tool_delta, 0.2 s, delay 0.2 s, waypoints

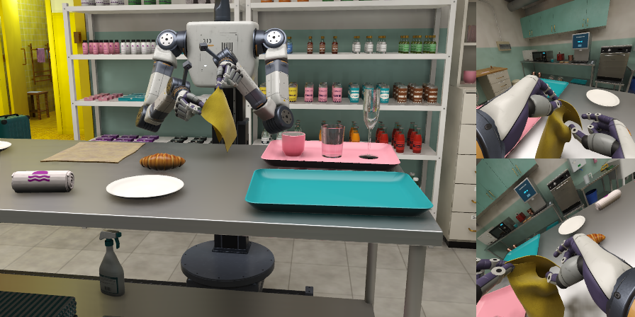R -118 227 1584, 78 36 -50, -54 1 -84, 23, tips 15 20 124, 15 73 125, 7 43 74, -10 40 66, -21 39 59. L -64 155 1614, -32 70 -64, -55 42 72, 0, tips 18 -50 123, 15 -63 124, 7 -45 62, -10 -43 56, -22 -41 51. Base. Camera 1288, 0 24 97, 100 1 0

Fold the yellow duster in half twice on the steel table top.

R501501504500500500501t500499500i500500500m500500499r500501500l499500500 L500500501499500501501t502470482i505529486m500500501r499500500l501501501 B500499500
